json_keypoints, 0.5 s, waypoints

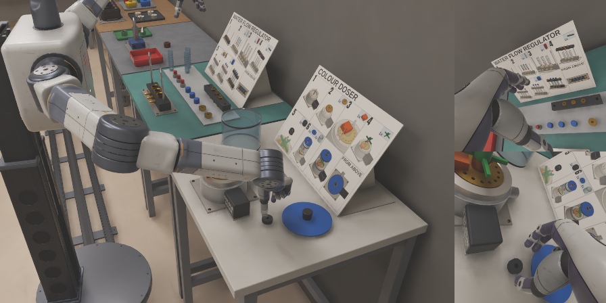R 572 -425 62, 0 0 -100, 50 87 0, 48, tips 16 15 125, 24 78 125, 6 79 125, -10 40 66, -21 39 60. L 478 277 384, 0 0 -100, -86 -52 0, 96, tips 15 12 123, 21 -106 124, 4 -106 125, -13 -107 122, -28 -104 102. Base. Camera 289 -1259 809, 17 82 -55, 98 -21 0
{"right": {"points": [572.2, -425.6, 181.7, 555.1, -454.7, 61.6, 589.1, -395.3, 61.8], "thumb": [15.5, 15.3, 124.5], "index": [24.3, 78.5, 125.1], "middle": [6.2, 78.8, 125.4], "ring": [-9.9, 40.5, 65.6], "little": [-21.0, 38.6, 59.5]}, "left": {"points": [478.5, 277.5, 503.9, 428.7, 247.5, 384.0, 528.0, 307.4, 383.8], "thumb": [15.1, 12.0, 123.1], "index": [21.1, -105.7, 124.2], "middle": [4.0, -106.2, 125.3], "ring": [-12.5, -106.9, 121.6], "little": [-28.1, -104.4, 102.2]}, "base": [0.0, 0.0, 0.000]}

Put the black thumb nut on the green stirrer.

{"right": {"points": [572.9, -424.0, 146.6, 559.6, -447.4, 26.7, 585.9, -401.6, 26.5], "thumb": [14.8, 23.2, 124.5], "index": [23.5, 70.3, 125.1], "middle": [6.2, 69.5, 125.3], "ring": [-9.9, 40.5, 65.4], "little": [-20.7, 38.7, 59.5]}, "left": {"points": [478.7, 277.3, 503.8, 428.8, 247.3, 383.9, 528.1, 307.2, 383.7]}, "base": [0.0, 0.1, 0.000]}
